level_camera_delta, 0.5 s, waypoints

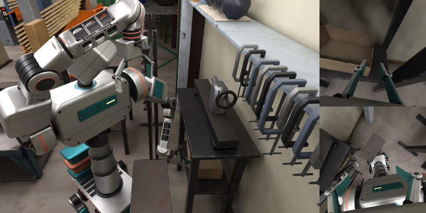R -97 382 707, 0 100 0, -68 0 -74, 144. L 220 1235 1019, 79 62 -1, -2 1 -100, 43. Camera 1821, 0 57 82, 100 1 0

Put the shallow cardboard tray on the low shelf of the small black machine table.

R500500500500500500501 L406511495497503507500
